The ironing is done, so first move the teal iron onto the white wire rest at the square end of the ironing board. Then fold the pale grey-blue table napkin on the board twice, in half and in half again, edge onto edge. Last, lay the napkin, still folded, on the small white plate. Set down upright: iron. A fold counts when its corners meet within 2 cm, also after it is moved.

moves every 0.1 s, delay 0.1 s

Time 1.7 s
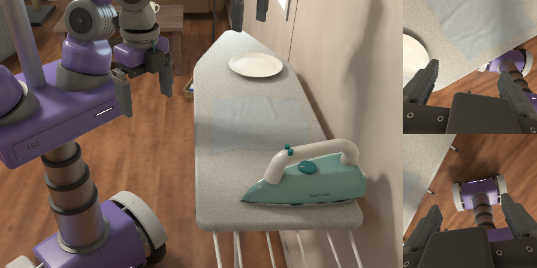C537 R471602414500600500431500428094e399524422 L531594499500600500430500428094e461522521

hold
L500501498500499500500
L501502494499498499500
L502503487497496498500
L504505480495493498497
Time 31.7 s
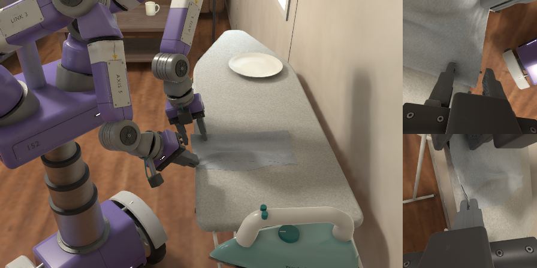C537 R495659435569563535567426501002e437559451 L495661460526597501403526498044e491548507

L500500500499500500461
hold
hold
hold
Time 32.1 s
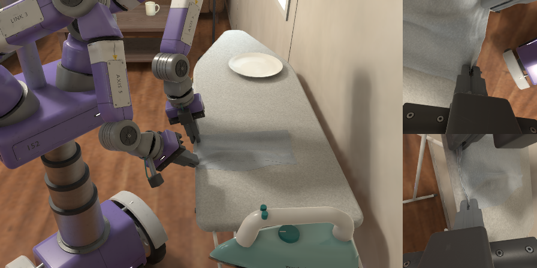C537 R495659435569563535567426501002e437559451 L495661460526597500404526498003e491548508

hold
hold
hold
R503496500500500501500 L502498501501500504500
R506492501500500503500 L505492501501500508500
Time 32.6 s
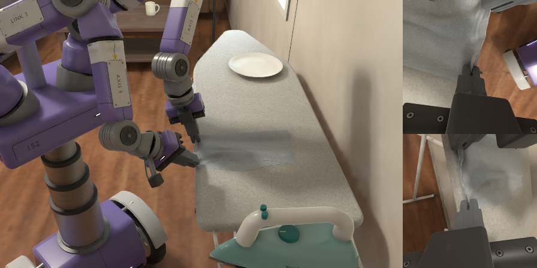C537 R495659435569563535567426501002e436559451 L496660460525597500403525498002e490547508

R510486502500500505500 L509484500500500513500
R511480502500500506500 L511476499500500516500
R508467501499500507500e486476508 L508463498499500517500
R502455500499500507500e480469509 L501453499499500516500
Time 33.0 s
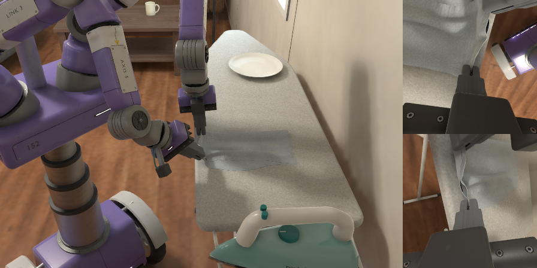C537 R499650435563569535573432501002e432552453 L500650459504600501400504498002e487543515

R495447500500500505500e474464507 L493447500499500512500
R489446500e471464506 L488445499500500507500
R486446500500500501500e468465505 L485445499
R486451500e469470504 L484451499500501502500
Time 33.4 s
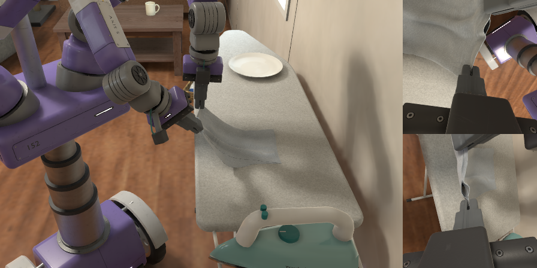C537 R495626435560572535576436501002e420536456 L496627459492600500400492498002e476533521

R488480500 L487480501500500502500
R493513500500500501500 L493512500500500503500
R503535500500500503500 L502535500501500505500
R510541500500500504500 L509541500500500508500e534532498
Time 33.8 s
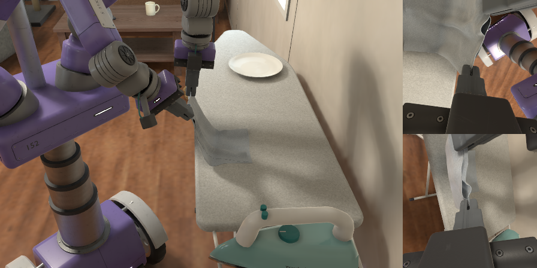C537 R492625435559573535577436501002e417533456 L492625459489599500401489498002e474531521

R519537500500500506500 L519536501500500511500e538540500
R528529501500500507500 L529530502500500514500
R533527501500500507500 L533528501499500515500
R532528500500500507500e523536499 L531529500499500514500
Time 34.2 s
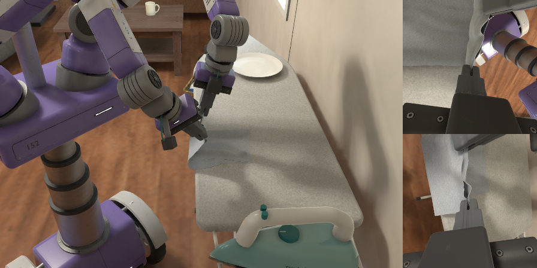C537 R503641435551578535583445502002e430548454 L503641459468595499405468498002e493552520

R525524501500500505500 L525524500500500510500
R518518501500500503500 L518518501500500507500
R509509500 L510509500
R503503500500500501500
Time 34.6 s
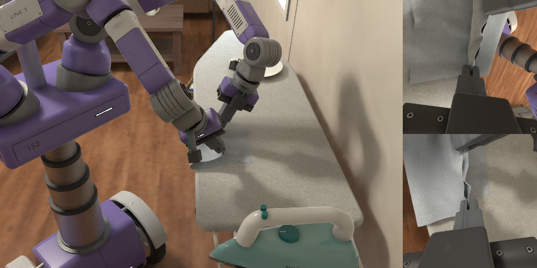C537 R511649435546581536586450502002e436558453 L511649460458591499409458499002e498564517

L500500500
hold
hold
hold
hold
